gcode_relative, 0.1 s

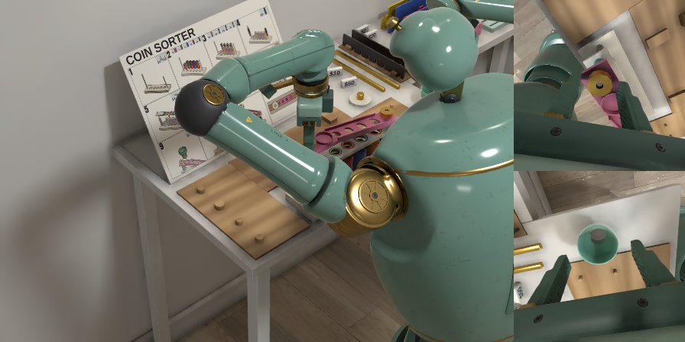R 442 -359 83, 0 0 -100, -100 0 0, 75. L 372 121 182, -1 -2 -100, 72 -70 0, 44. Base. Camera -605 1068 1241, 59 -49 -64, -64 -77 0

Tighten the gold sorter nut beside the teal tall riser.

T2 G91 G1 X0.0 Y0.0 Z-0.4 A0.0 B0.0 C5.6 S44.4
